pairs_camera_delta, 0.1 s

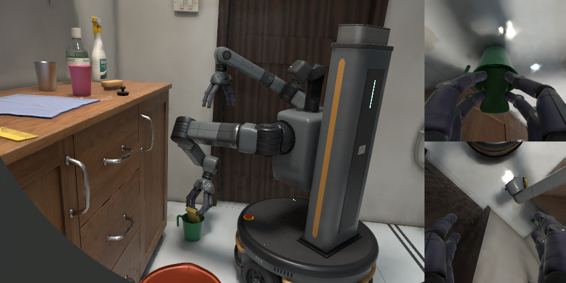R 39 -211 1803, -5 96 28, -79 13 -60, 151, tips 22 -87 176, 22 87 176, -22 87 176, -22 -87 176. L -85 369 1729, -31 95 -9, 80 21 -56, 34, tips 22 27 176, 22 -26 176, -22 -27 176, -22 27 176. Camera 993, 5 -96 -28

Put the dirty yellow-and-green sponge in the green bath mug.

L: position x=+0 y=+0 z=+0 grip=+18 thumb thumb_x=+0 thumb_y=+12 thumb_z=+0 index index_x=+0 index_y=-12 index_z=+0 middle middle_x=+0 middle_y=-3 middle_z=-2 ring ring_x=+0 ring_y=+5 ring_z=-2
